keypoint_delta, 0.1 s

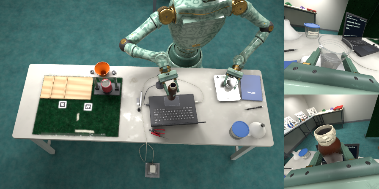R 179 1432 684, 31 33 -89, -95 2 -32, 53. L 621 1712 868, -41 21 -89, -91 0 42, 66. Base. Camera 1801, 0 91 42, 100 0 0

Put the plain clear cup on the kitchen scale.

R500500500490499497509499503 L501503499503500499495499503 B500500500
